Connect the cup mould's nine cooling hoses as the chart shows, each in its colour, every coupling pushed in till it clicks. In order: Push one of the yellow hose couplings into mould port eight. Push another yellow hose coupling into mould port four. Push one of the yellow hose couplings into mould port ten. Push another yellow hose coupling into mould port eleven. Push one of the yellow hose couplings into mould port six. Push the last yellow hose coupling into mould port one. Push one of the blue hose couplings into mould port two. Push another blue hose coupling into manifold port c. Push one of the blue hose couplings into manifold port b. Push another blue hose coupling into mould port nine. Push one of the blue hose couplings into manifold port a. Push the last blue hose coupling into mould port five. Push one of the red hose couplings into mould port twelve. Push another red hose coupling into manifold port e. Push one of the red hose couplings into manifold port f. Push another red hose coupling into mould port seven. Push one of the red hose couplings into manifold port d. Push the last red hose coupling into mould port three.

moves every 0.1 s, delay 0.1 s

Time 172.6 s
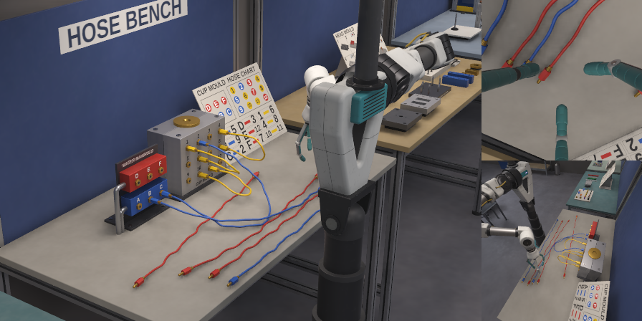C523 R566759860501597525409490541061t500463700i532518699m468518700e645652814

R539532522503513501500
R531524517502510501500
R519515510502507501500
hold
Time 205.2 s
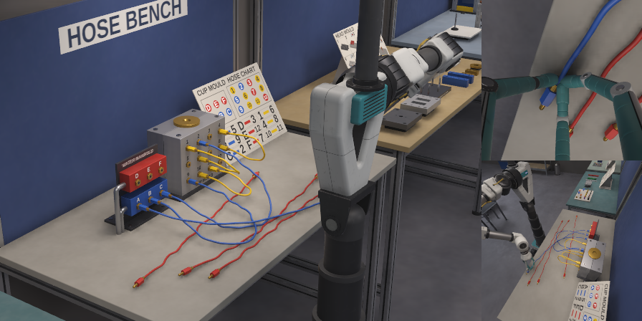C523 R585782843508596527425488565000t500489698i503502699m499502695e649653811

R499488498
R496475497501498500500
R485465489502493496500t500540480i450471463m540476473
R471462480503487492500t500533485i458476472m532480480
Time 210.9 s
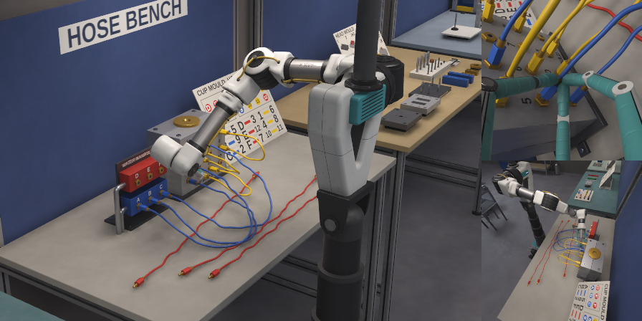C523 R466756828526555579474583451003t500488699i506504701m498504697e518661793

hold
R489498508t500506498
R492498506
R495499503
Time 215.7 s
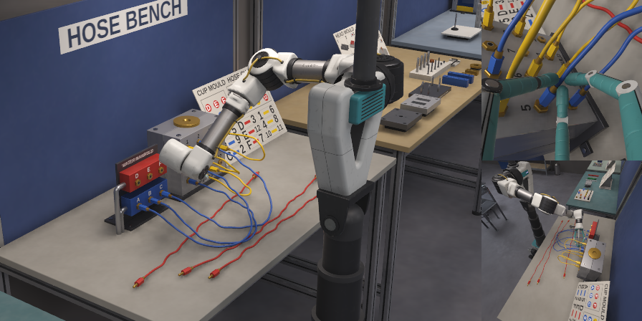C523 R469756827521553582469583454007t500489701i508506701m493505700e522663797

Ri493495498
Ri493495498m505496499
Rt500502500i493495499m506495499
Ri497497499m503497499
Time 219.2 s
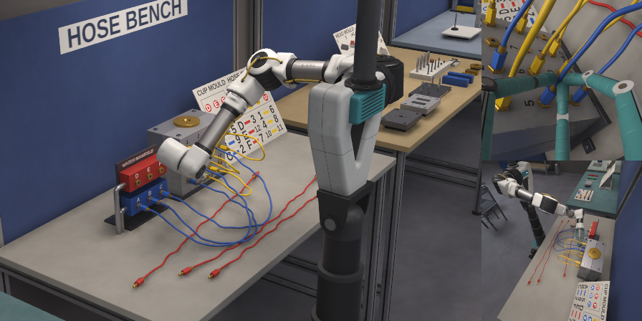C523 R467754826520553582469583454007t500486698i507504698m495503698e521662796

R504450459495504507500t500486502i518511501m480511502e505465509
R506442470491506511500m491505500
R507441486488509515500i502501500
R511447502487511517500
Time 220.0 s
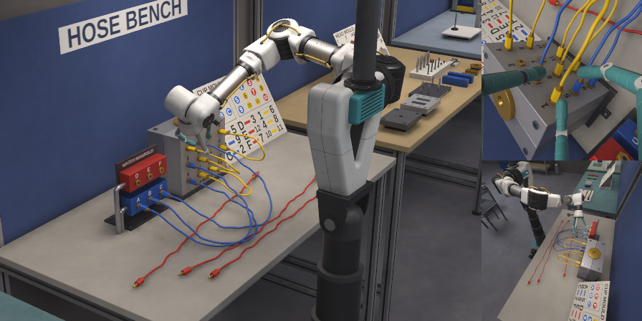C523 R473728821515574565439559447043t500472700i524514699m476514699e539643813

R533489546488517516500
R536493549487517516500
R538495552487517515500
R539496554487518515500
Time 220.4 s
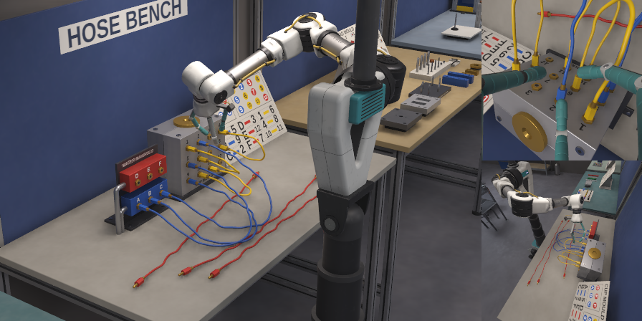C523 R483727835512585552422540453043t500472700i524514699m476514699e559641823

R541496555488518514500e570504519
R542497557488519513500e565504514
R542497558487519512500e562504510
R543497559486519512500e555505507
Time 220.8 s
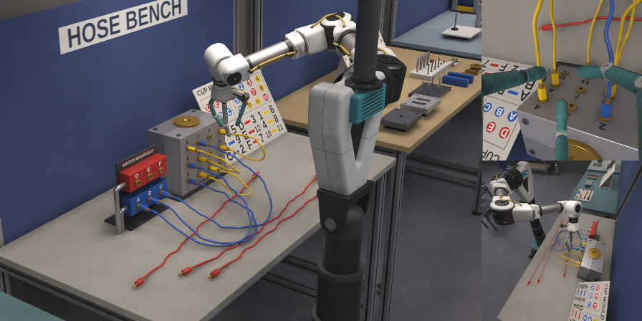C523 R495727851509592538409523465043t500472700i524514699m476514699e579642828

R543498560486519511500e549504504
R543501559486520510500
R541509555486520509500
R536518549486520509500
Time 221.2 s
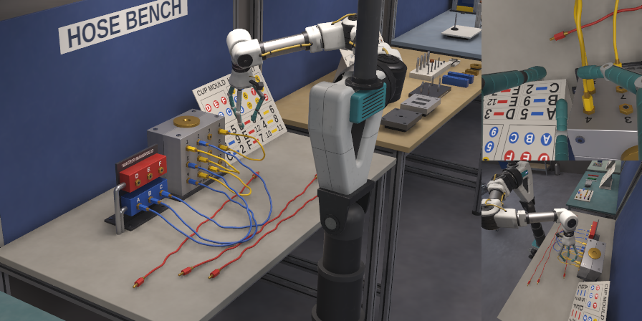C523 R508728869505597522402509482043t500472700i524514699m476514699e593644829

R529531540485520508500
R522545531485520507500
R515557521485520506500
R509566513485519505500e476527500
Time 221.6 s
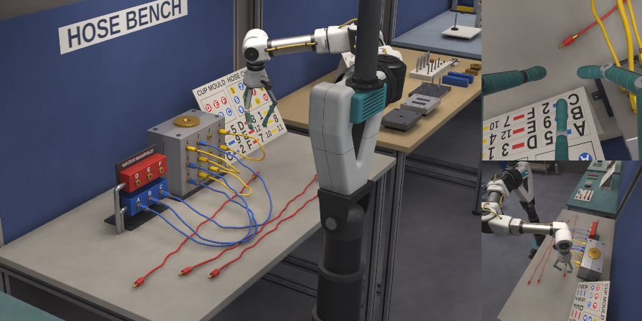C523 R515740879500600505400500502043t500472700i524514699m476514699e594649829

R506569508485518504500
R504568505486517504500
R503561503488515503500
R503551501490513502500
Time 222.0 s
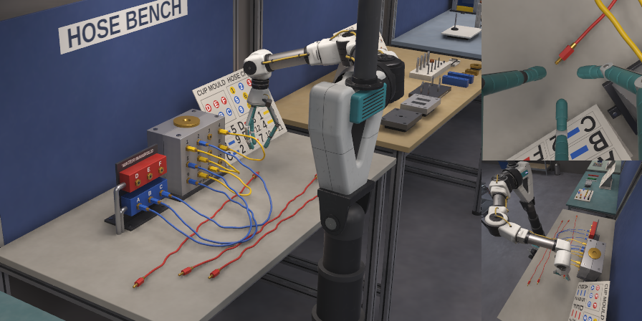C523 R516761881496599490402498521043t500472700i524514699m476514699e585658829

R502536500493509501500
R501521499496506501500
hold
R501502498
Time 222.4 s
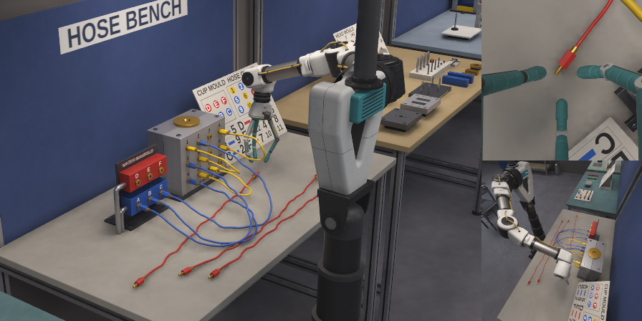C523 R517770881494599484404499529043t500472700i524514699m476514699e580664827

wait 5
R501497498
hold
hold
R499501493
R497505488500501500500
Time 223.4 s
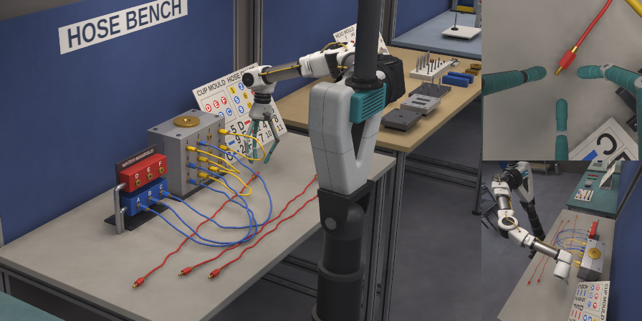C523 R517770881493598484404498529043t500472700i524514699m476514699e580665827

R494512483
R493516480500502499500
R494519483
R496520487e490509496
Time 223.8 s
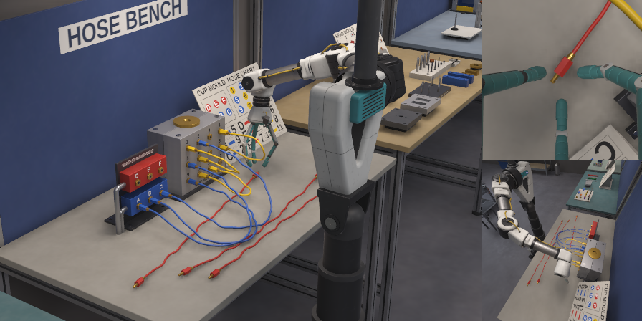C523 R515774877493598484405499531043t500472700i524514699m476514699e580666827

R498517493
R499513496
hold
hold
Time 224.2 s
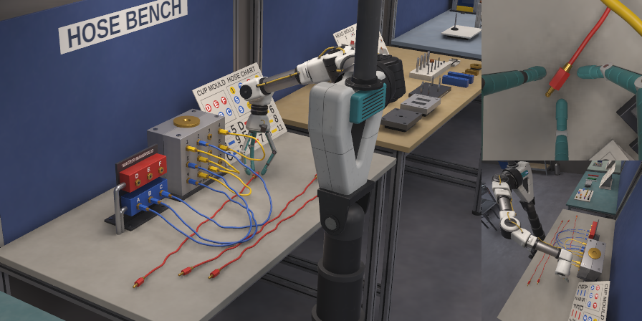C523 R514780875494598484405499531043t500472700i524514699m476514699e578668826

R501500498
hold
hold
hold
Rt500504499i498499500m502499500
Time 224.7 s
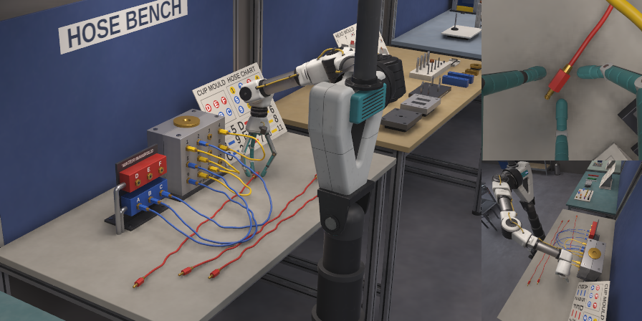C523 R514780875494599484405499531043t500472700i524514699m476514699e578668826

Rt500509499i493496500m507496500
Rt500512500i490494500m510494500
Rt500510500i490494500m510494500
Rt500510497i487493496m513493496
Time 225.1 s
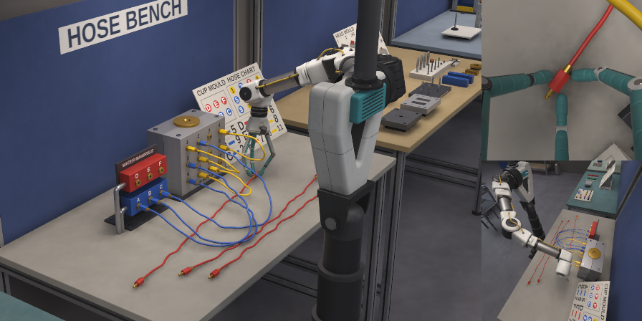C523 R514780875494599484405499531024t500483699i516509700m484509699e578668826

Rt500523490i470482485m529484486
Rt500535483i457474474m541475475
Rt500535483i462473475m533475479
Ri463475476m533474477
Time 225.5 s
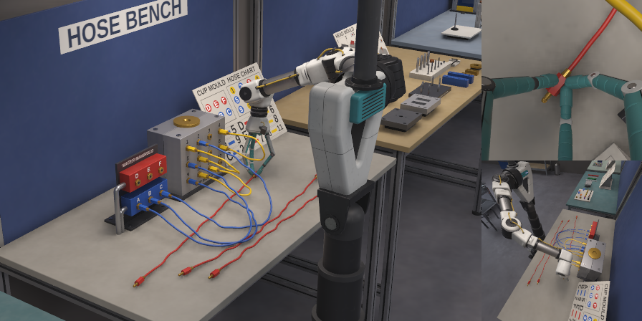C523 R514780875494598484405499531007t500489696i506508697m497509696e578668826

Ri463474475
Ri462474475m533473476
R501499498
hold
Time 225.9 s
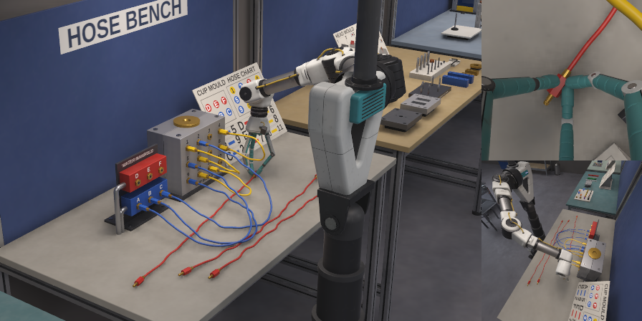C523 R514780875494598484405499531007t500491695i507508697m498510696e578668826

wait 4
R506498502500501500500t500534483i458472470m537470471
R513498507500502500500t500535483i456471469m538469470
R523497515500504500500
R531497520501505500500t500529486i458475471m534472474
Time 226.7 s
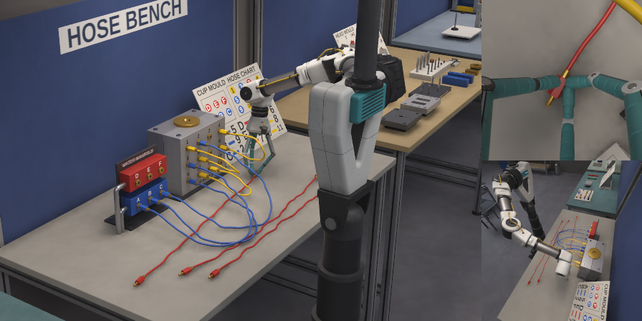C523 R516780876494598484405499532002t500501691i506494694m510505690e579669826

R534497523501506500500t500476513i526519516m469513518
R536496525501506500500t500475513m466514519
R531497520500505500500t500475512
R521498513m483504506
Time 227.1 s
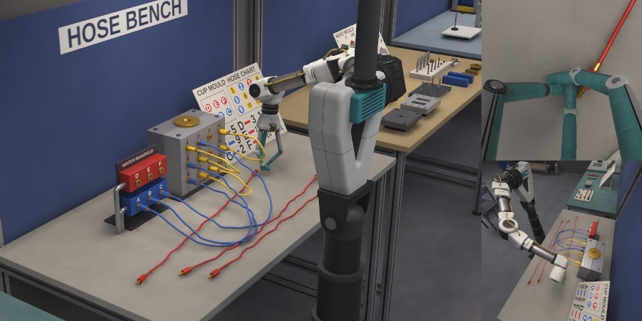C523 R526780884493599485407499538007t500493697i512495698m499510697e582669827

Ri498508501m493495501
hold
Rm498497500
hold
